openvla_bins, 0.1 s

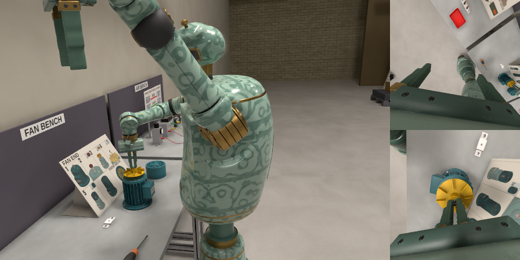R -290 164 1421, 5 96 27, -95 12 -28, 9. L -186 -106 456, 5 96 27, -48 -22 85, 110. Base. Camera 732, -5 -96 -28

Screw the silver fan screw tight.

128 128 128 130 167 139 0 128 128 128 128 128 128 255 128 128 128
